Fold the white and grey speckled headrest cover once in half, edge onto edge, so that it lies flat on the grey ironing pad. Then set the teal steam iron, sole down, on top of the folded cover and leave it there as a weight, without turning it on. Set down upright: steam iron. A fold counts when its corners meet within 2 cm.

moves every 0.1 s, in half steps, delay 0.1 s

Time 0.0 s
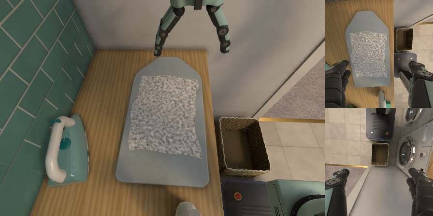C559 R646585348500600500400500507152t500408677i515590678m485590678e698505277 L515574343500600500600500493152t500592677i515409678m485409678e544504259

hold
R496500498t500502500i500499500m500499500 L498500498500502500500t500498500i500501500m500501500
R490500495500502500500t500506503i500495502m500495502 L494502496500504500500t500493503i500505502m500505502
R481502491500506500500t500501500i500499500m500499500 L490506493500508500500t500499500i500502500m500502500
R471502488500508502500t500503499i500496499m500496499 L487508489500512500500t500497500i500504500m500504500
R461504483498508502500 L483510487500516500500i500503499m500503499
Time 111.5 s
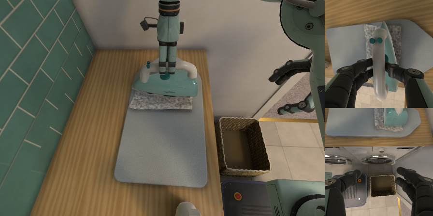C559 R590610326461591512518495598095t500440677i515558679m485558678e680504271 L499608358495597477505523597019t500522676i515481679m485481677e550524300

hold
hold
L502494500502500502500
L500496500502500504500
L502496498502502506500
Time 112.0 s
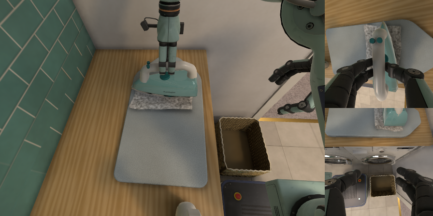C559 R590610326461591512518495598095t500440677i515558679m485558678e680504271 L498608358494597478504522597018t500522676i515481679m485481677e550524300

L502498498502502506500
L502500498
L500502500502500504500
L500502500
L502500498
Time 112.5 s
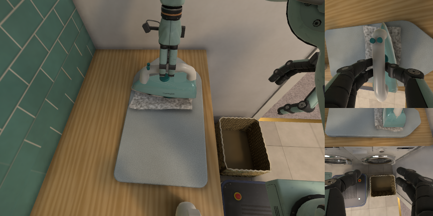C559 R590610326461591512518495598095t500440677i515558679m485558678e680504271 L498611358490597479504522598018t500522676i515481679m485482677e551523299

L502500498i500519492m500513495
L502500500
L500498500
L500496498
L500496498
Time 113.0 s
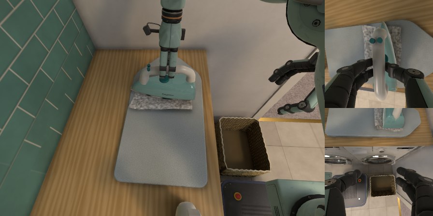C559 R590610326461591512518495598095t500440677i515558679m485558678e680504271 L498612358490597479504522598018t500522676i515481678m485482677e551523299

L502496498
L502498498
L502500498
hold
hold
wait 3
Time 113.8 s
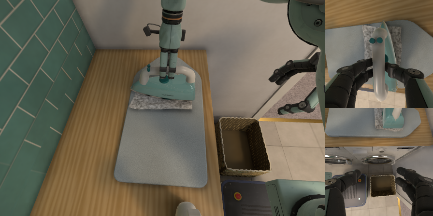C559 R590610326461591512518495598095t500440677i515558679m485558678e680504271 L498613358490597479504522598017t500521676i515481678m485482677e551523299

L500504498t500488496i500511496m500508497
Lt500498500i500502500m500501500
Lt500501500i500499500m500499500
Lt500503500i500498500m500497500
Li500498500m500497500
Lt500502500i500498500
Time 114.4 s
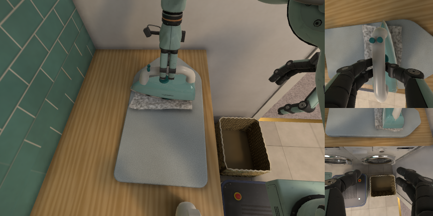C559 R590610326461591512518495598095t500440677i515558679m485558678e680504271 L498614357490597479504522598019t500523676i515481678m485481677e551523299

Lt500504500i500495500m500495501
Lt500509500i500491500m500492501
Lt500511500i500488500m500488501
Lt500511500i500488500m500487500
Lt500511500i500488500m500487500
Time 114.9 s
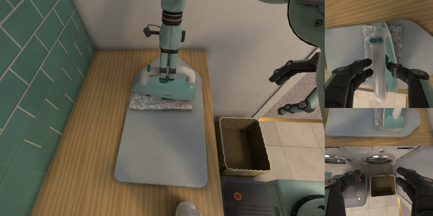C559 R590610326461591512518495598095t500440677i515558679m485558678e680504271 L498613357490597479504522598043t500535676i515468678m485469678e551523299

Lt500511500i500488500m500488500
Li500491500m500491500
Lm500494500
hold
hold
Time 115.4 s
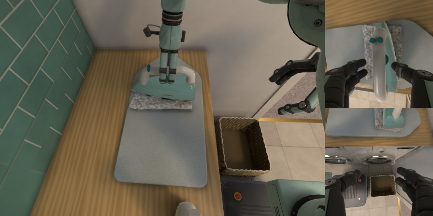C559 R590610326461591512518495598095t500440677i515558679m485558678e680504271 L498613357490597479504522598067t500545676i515456678m485456678e551523299

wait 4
L500500500
hold
hold
L500496502500502500500
L502488502
L502478504500502498500
L502468504502504498500
L502460506502506498500
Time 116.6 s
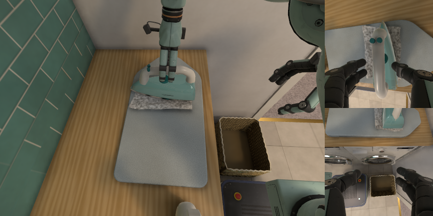C559 R590610326461591512518495598095t500440677i515558679m485558678e680504271 L498609358490597480507521598067t500545676i515456678m485456678e551522299

L506452506502506498500
L506446506502506496500
L506440504502508496500
L508436501502508496500
L510436495502508496500
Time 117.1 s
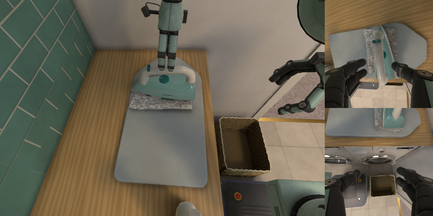C559 R590610326461591512518495598095t500440677i515558679m485558678e680504271 L500595360492598483513518597067t500545676i515456678m485456678e552519295

L509438485502508496500
L508440477502508496500
L507448464502508496500
L505456454502508496500
L504468444500508496500
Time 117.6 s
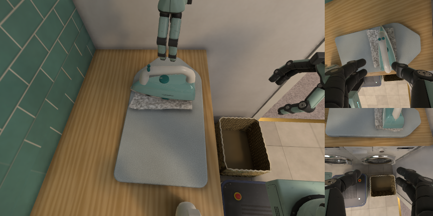C559 R590610326461591512518495598095t500440677i515558679m485558678e680504271 L502581352493599486521515597067t500545676i515456678m485456678e552512285

L507478438500508496500
L505486436502508496500
L503490438502508496500
L502496442502508496500
L502500448500506498500
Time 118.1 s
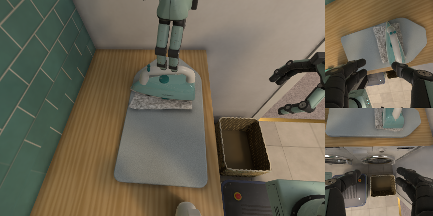C559 R590610326461591512518495598095t500440677i515558679m485558678e680504271 L503577337496599489529512595067t500545676i515456678m485456678e550504267

L501500456500504498500
L501500464500504498500
L500500474500504498500
L501498484
L503498492
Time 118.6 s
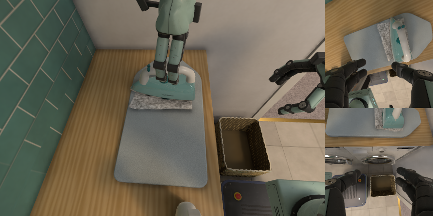C559 R590610326461591512518495598095t500440677i515558679m485558678e680504271 L503577328496599490532511594067t500545676i515456678m485456678e548501257

hold
hold
hold
hold
L500500500
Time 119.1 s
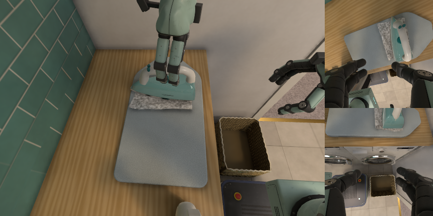C559 R590610326461591512518495598095t500440677i515558679m485558678e680504271 L503577328497599490532511594067t500545676i515456678m485456678e548501257

hold
hold
hold
hold
hold
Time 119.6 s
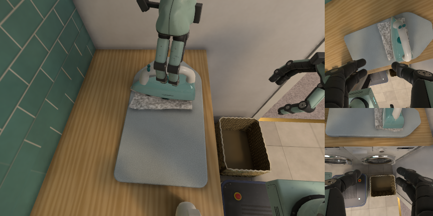C559 R590610326461591512518495598095t500440677i515558679m485558678e680504271 L503577328497599490532511594067t500545676i515456678m485456678e548501257

done
